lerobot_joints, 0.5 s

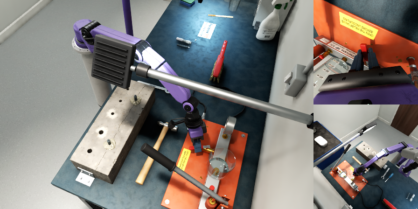R joints -55 -17 74 48 -16 35 -37, 300 682 59, 28 32 -91, -81 -43 -40, 18. Camera 774 696 983, -54 -22 -81, -38 93 0
{"j1.pos": -54.9, "j2.pos": -17.1, "j3.pos": 73.9, "j4.pos": 48.3, "j5.pos": -16.2, "j6.pos": 35.4, "j7.pos": -36.6, "grip.pos": 19}

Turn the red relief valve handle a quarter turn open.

{"j1.pos": -51.5, "j2.pos": -22.2, "j3.pos": 73.8, "j4.pos": 47.6, "j5.pos": -14.3, "j6.pos": 38.4, "j7.pos": -16.0, "grip.pos": 11}
